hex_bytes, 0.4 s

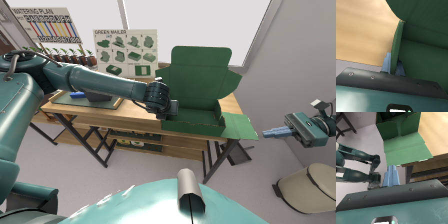R 370 345 249, -85 51 14, 16 0 99, 0. L -11 343 363, 9 82 56, 99 0 -15, 9. Base. Head 8 43. Camera 369, 0 68 73, 100 0 0

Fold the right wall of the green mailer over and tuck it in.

6A67DD8A6800800800FEE800800800800800800FFF800800800800800
